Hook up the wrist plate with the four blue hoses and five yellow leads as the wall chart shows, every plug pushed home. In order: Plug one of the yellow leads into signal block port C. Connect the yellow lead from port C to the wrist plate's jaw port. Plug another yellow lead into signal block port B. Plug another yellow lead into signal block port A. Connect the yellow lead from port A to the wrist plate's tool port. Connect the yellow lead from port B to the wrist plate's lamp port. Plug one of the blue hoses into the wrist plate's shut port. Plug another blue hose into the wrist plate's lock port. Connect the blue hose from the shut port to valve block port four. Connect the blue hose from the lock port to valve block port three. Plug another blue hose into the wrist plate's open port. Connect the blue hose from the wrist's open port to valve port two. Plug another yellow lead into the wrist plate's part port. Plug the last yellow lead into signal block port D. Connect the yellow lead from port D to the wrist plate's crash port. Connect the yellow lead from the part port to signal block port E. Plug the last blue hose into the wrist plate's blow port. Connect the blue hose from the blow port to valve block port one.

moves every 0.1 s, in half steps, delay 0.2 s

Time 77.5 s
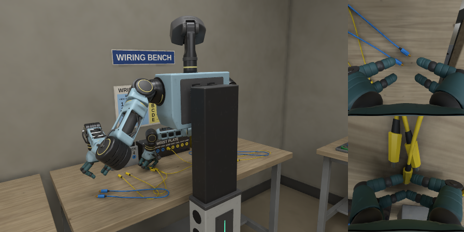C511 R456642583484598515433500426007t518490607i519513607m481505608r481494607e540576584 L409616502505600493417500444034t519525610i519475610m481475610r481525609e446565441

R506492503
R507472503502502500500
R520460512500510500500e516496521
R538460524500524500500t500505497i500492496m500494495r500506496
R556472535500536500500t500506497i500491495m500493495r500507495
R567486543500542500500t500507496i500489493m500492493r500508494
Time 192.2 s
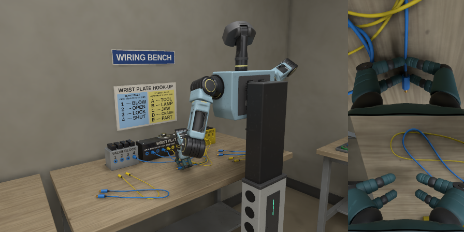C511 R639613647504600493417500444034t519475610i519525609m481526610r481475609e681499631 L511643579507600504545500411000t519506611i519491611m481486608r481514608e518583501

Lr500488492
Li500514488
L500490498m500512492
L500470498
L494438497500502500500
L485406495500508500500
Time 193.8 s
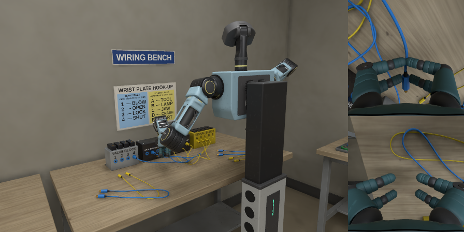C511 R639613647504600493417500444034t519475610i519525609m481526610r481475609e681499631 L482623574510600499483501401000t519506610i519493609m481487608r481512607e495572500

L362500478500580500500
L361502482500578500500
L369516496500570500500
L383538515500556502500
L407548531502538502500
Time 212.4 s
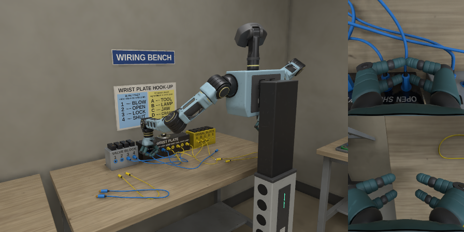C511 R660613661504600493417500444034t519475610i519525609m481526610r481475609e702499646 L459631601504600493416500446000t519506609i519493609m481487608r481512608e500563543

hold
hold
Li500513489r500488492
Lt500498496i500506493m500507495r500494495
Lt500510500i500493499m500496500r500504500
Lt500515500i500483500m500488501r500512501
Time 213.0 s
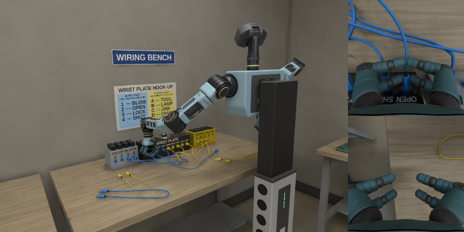C511 R660613661504600493417500444034t519475610i519525609m481526610r481475609e702499646 L459631601505600493416500446000t519506609i519493609m481487608r481512608e500563542

Lt500519502i500481502m500487502r500513502
Lt500513501i500486501m500486502
Lt500506500i500494500m500489502r500505501
Lm500491502
L502498500m500492502
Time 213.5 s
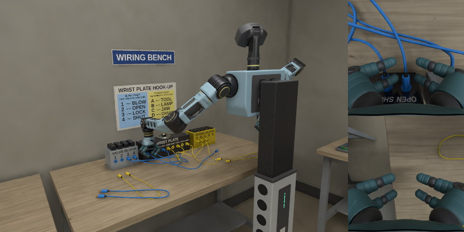C511 R660613661504600493417500444034t519475610i519525609m481526610r481475609e702499646 L460630600505600493416500446034t519525610i519475610m481477608r481525610e500563542

L504482499
L509464494m500492503
L530448473500502500500m500492502
L556444454500506500500m500498500
L592456464500518500500m500501499
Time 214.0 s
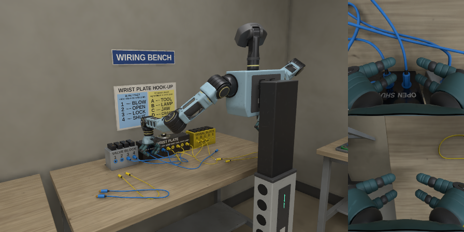C511 R660613661504600493417500444034t519475610i519525609m481526610r481475609e702499646 L460627600504600493416500446034t519525609i519475609m481474610r481525610e500562541

L624474491500530500500
L644490525500540498500e523524486
L650500549500544498500
L651504561498546498500
L649504565498546498500
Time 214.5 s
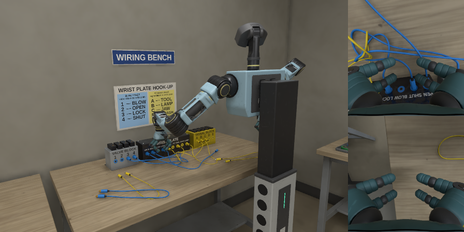C511 R660613661504600493417500444034t519475610i519525609m481526610r481475609e702499646 L480621598502600493408499461034t519525609i519475609m481474610r481526610e501563529

L649504565500546498500
L647504564500546498500
L647504564500546498500
L646504566500546498500
L646504566500546498500
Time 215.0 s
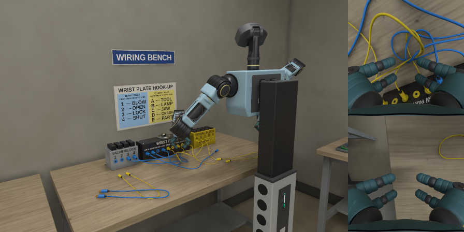C511 R660613661504600493417500444034t519475610i519525609m481526610r481475609e702499646 L510622611500600492400499491034t519525609i519475609m481474610r481526610e507570538

L644504568502546498500
L644502568502546498500
L644504568502546498500
L646504568502546498500
L644510566500544498500
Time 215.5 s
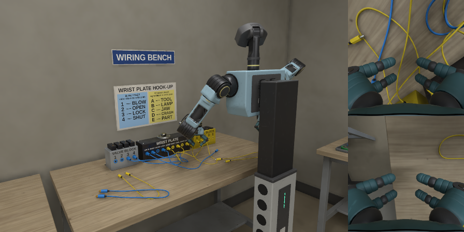C511 R660613661504600493417500444034t519475610i519525609m481526610r481475609e702499646 L536623624498600492402500520034t519525609i519475609m481474610r481526610e516574555

L631530561502540500500
L614552552502536500500
L577570535502524498500
L541572518502514498500
L513554505
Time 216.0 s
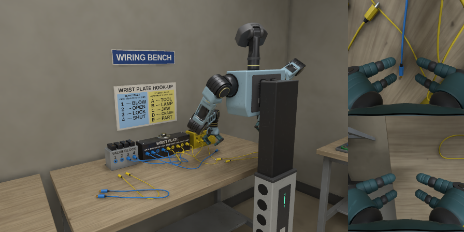C511 R660613661504600493417500444034t519475610i519525609m481526610r481475609e702499646 L565629638495600492413499550034t519525609i519475609m481474610r481526610e531574573

hold
L499512496
hold
hold
hold
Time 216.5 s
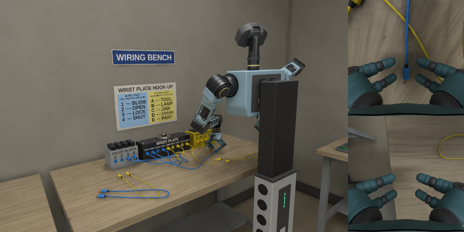C511 R660613661504600493417500444034t519475610i519525609m481526610r481475609e702499646 L568637640495600493415500553034t519525609i519475609m481474610r481526610e536574576

hold
hold
L497498495
hold
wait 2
L497514495500498500500t500495500i500505500m500504499r500496499
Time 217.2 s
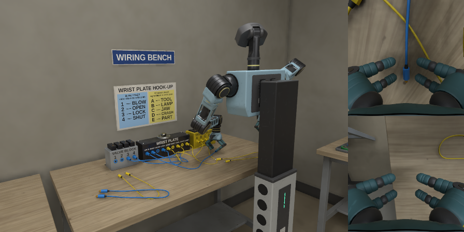C511 R660613661504600493417500444034t519475610i519525609m481526610r481475609e702499646 L568637640495600493415500553034t519525609i519475609m481474610r481526610e536574575

L495528493
L495536493
L497532495t500495500i500505500m500505500r500495500
L499522496t500495500i500505500m500505500r500495500
Lt500495500i500505500m500505500r500495500
Lt500495500i500505500m500505500r500495500
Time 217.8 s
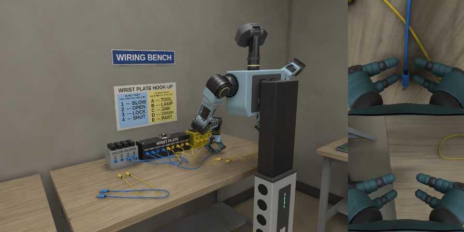C511 R660613661504600493417500444034t519475610i519525609m481526610r481475609e702499646 L567642639495600493415500552023t519520609i519480609m481478609r481522609e537575575

Lt500495500i500505500m500504501r500496501
Lt500495500i500505500m500504501r500496501
Lt500495500i500505500m500504501r500496501
Lt500495500i500505500m500499501r500501501
Lt500495500i500505500
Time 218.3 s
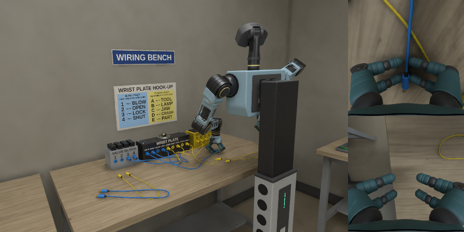C511 R660613661504600493417500444034t519475610i519525609m481526610r481475609e702499646 L568643639496600494415500552010t519512609i519487609m481485608r481515608e537575575

Lt500494500i500505500
Lt500496499i500506499
Lt500496496i500506495m500504498r500496498
L499504496t500492493i500511491m500510495r500490495
Lt500490490i500515487m500514491r500486491
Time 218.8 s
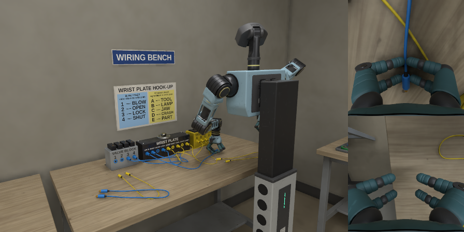C511 R660613661504600493417500444034t519475610i519525609m481526610r481475609e702499646 L568643639496600494415500552001t519507611i519490611m481485608r481515608e537575575

Lt500490491m500512492r500488492
hold
Lt500490492
L499492496m500511493
L499474496
L498448498e494500499
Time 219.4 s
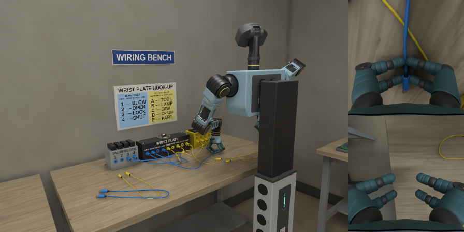C511 R660613661504600493417500444034t519475610i519525609m481526610r481475609e702499646 L567643639496600494415500552000t519507610i519491609m481488607r481513607e537575575

L500418498
L498404498
L498402498
L498422498
L500450498
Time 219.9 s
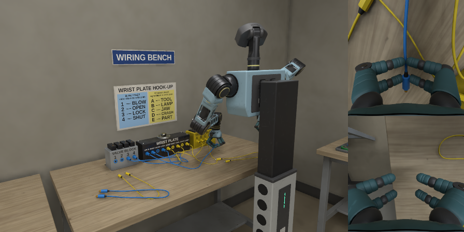C511 R660613661504600493417500444034t519475610i519525609m481526610r481475609e702499646 L567631639496600494415500552000t519507610i519491610m481488607r481513607e535575574

hold
hold
hold
hold
B500501500
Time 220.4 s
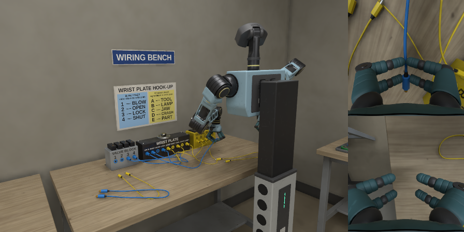C511 R660613661504600493417500444034t519475610i519525609m481526610r481475609e702499646 L567623639496600493415500552000t519507610i519491610m481488607r481513607e533574575

B500509500
B501523500
B501538500
B501549501
B501556501
L497500495500498498500 B501556500
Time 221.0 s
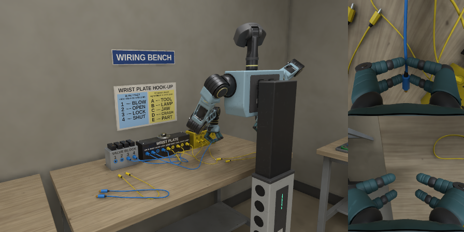C511 R654613657504600493417499444034t519475610i519525609m481526610r481475609e695499641 L561623635495600493415499553000t519507610i519491610m481488607r481513607e526574571

B501550500
B501539500
B501524500
hold
hold
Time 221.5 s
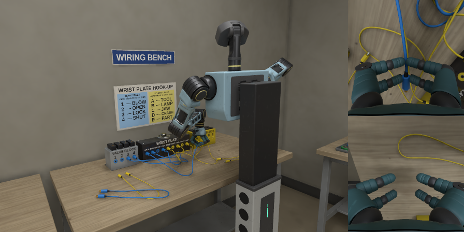C511 R629612642505600493417500444034t519475610i519525609m481526610r481475609e672499627 L537623620497600493414501552000t519507610i519491610m481488607r481513607e504574557

L506498501
hold
hold
hold
hold
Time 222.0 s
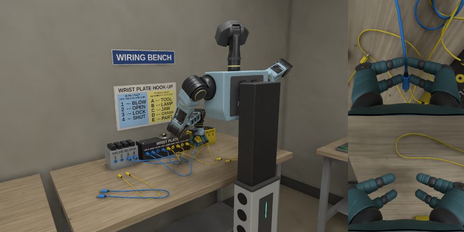C511 R629613642504600493417499444034t519475610i519525609m481526610r481475609e670499626 L537623620496600493414500552000t519507610i519491610m481488607r481513607e502574556

hold
hold
hold
hold
hold
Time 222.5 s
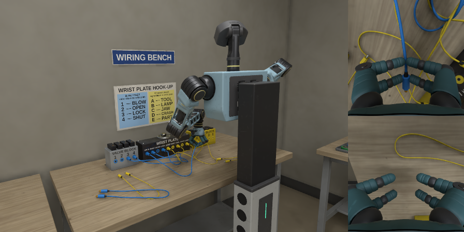C511 R628613641504600493417500444034t519475610i519525609m481526610r481475609e670499626 L536623619496600493414500552000t519507610i519491610m481488607r481513607e502574555

L478498486500494500500
L458498474500488500500
L425500455500476500500
L400500438500468500500
L376500426500460500500
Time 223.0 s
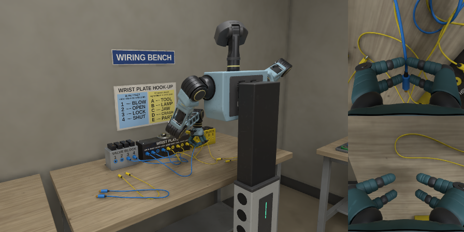C511 R628613641504600493417500444034t519475610i519525609m481526610r481475609e670499626 L533623618496600493413500549000t519507610i519491610m481488607r481513607e500574554

L363500419500456502500
L357500416500454502500
L355498416498454502500
L355498416498454502500
L355498416498454502500e451476401
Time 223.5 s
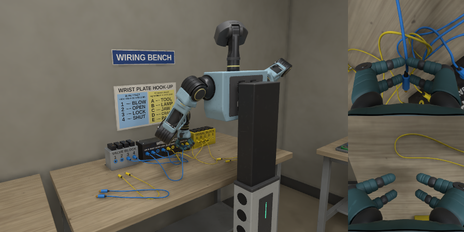C511 R628613641504600493417500444034t519475610i519525609m481526610r481475609e670499626 L510623604498600493403500525000t519507610i519491609m481488607r481513607e486576536

L355500418500454502500e457472404
L355500418500454500500e462468411
L355498418500454502500
L355498418498454502500
L354498420498454502500i500513490
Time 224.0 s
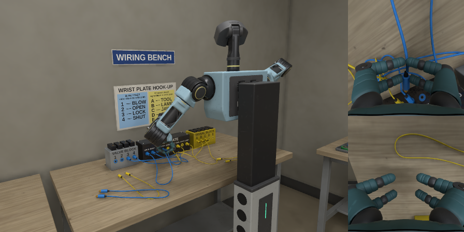C511 R628613641504600493417500444034t519475610i519525609m481526610r481475609e670499626 L481623588501600492400500493000t519507610i519491609m481488607r481513607e476571516

L356498420498454502500
L354500422500454502500
L357506428500456502500
L367524452500462500500
L381544482500470500500i500512490
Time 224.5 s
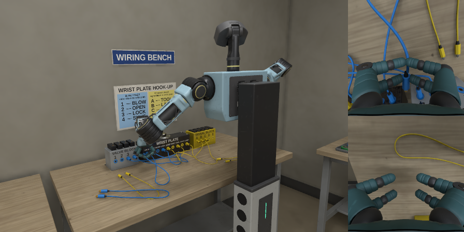C511 R628613641504600493417500444034t519475610i519525609m481526610r481475609e670499626 L455623574503600492406500465000t519506609i519493608m481488607r481513607e470562503

L408548515500480502500
L436540535
L467524534
L486510522
hold
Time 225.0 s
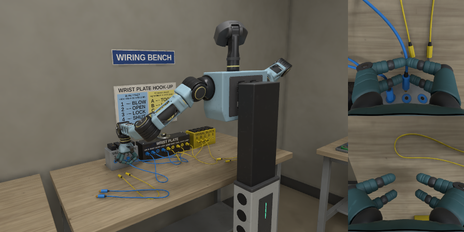C511 R628613641504600493417500444034t519475610i519525609m481526610r481475609e670499626 L431629568506600493417501445000t519506609i519493608m481488607r481513607e468562510

hold
hold
hold
hold
L502498500
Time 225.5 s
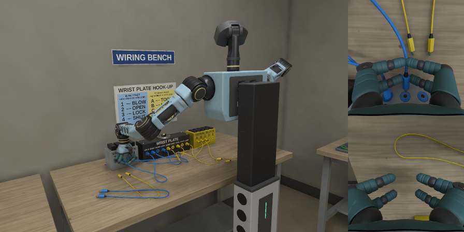C511 R628613641504600493417500444034t519475610i519525609m481526610r481475609e670499626 L428631571505600492417500444000t519506609i519493608m481488607r481513607e468562514

L504498501
hold
hold
hold
L497498506502500500500
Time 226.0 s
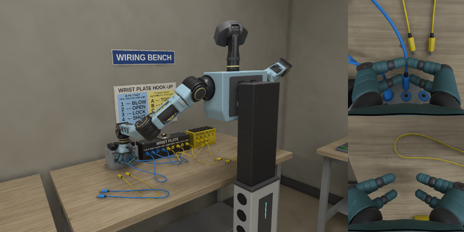C511 R628613641504600493417500444034t519475610i519525609m481526610r481475609e670499626 L428631572505600493417500444000t519506609i519493608m481488608r481513607e468563514

L493498513502498500500
L491498517
L491498517
L489498516
L489498516
L488498518
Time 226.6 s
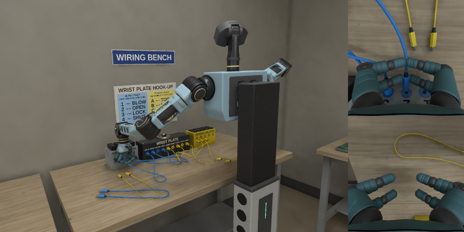C511 R628613641504600493417500444034t519475610i519525609m481526610r481475609e670499626 L426631574505600493418500443000t519506609i519493608m481488608r481513607e468563517

L490500519
L488500520
L488500518
hold
hold
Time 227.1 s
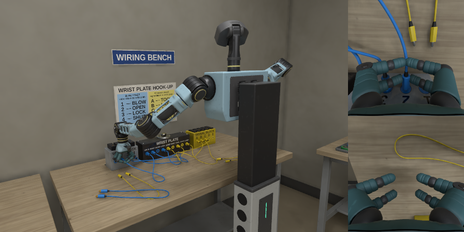C511 R628613641504600493417500444034t519475610i519525609m481526610r481475609e670499626 L425631576505600493418500443000t519506609i519493608m481488608r481513607e468562521

L499500504
R498500502 L505500497
L507498495
Lr500488492
hold
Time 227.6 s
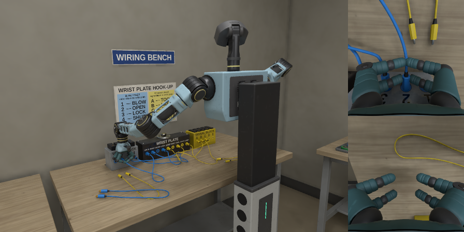C511 R628613641504600493417500444034t519475610i519525609m481526610r481475609e670499626 L424631577504600494418500443000t519506609i519493608m481488608r481513607e468562522

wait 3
Lt500494495i500510492m500510493r500489493
Lt500501498i500502496m500504497r500495497
Lt500509500i500493500m500497501r500502501
Lt500512501i500489501m500494502r500505502
Lt500512501i500489501m500494501r500505501
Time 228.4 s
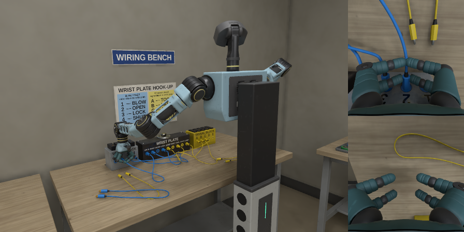C511 R628613641504600493417500444034t519475610i519525609m481526610r481475609e670499626 L424631577505600493418500443000t519506608i519493608m481488608r481513608e468562521

Lt500506501i500493501m500494502r500504501
Li500497500m500494501r500502500
Lt500499500m500495502
L502494498m500495502
L502478498r500499500
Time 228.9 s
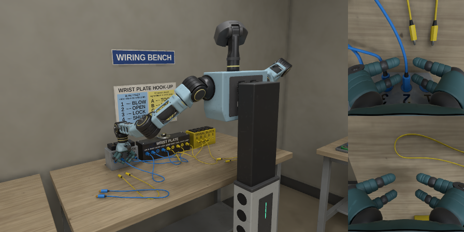C511 R628613641504600493417500444034t519475610i519525609m481526610r481475609e670499626 L425631577505600494418500443021t519519609i519482609m481483608r481519609e468562520

L509460485500500500500
L523444464m500500501
L537450434500490500500m500502500
L548468409500472500500m500503499
L546494399500454498500e518490392
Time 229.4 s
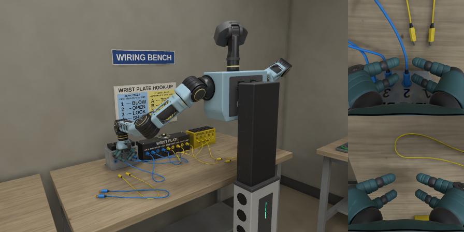C511 R628613641504600493417500444034t519475610i519525609m481526610r481475609e670499626 L426626576504600494418500443020t519518609i519482609m481479610r481518609e467561516

L538518405500444498500
L526538426498448498500
L517550452498462498500
L509548475
L504532489
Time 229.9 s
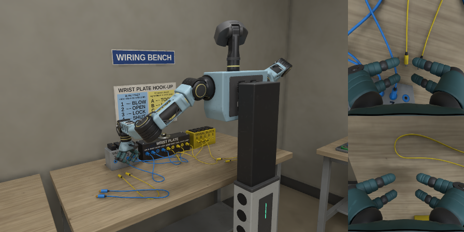C511 R628613641504600493417500444034t519475610i519525609m481526610r481475609e670499626 L434625558506600496436500423020t519518609i519482609m481482609r481518609e470559496

hold
hold
hold
hold
hold
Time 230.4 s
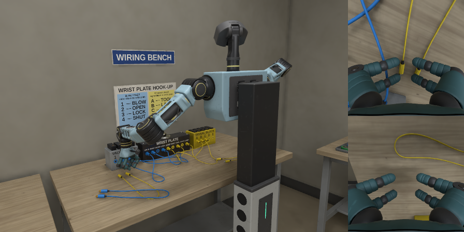C511 R628613641504600493417500444034t519475610i519525609m481526610r481475609e670499626 L435631555507600496443500418020t519518609i519482609m481482609r481518609e472561495

hold
L504514503500508500500
L505528507500518502500
L507542507500522502500
L507550507500522502500
L507552505
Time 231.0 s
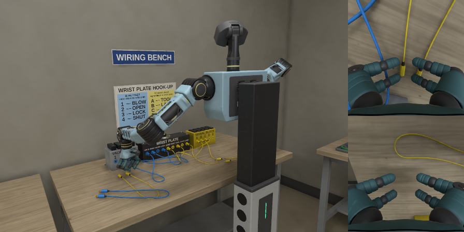C511 R628613641504600493417500444034t519475610i519525609m481526610r481475609e670499626 L435633556507600495440500420020t519518609i519482609m481482609r481518609e472562496

L504546501502508500500
L504532499
L500518498
hold
hold
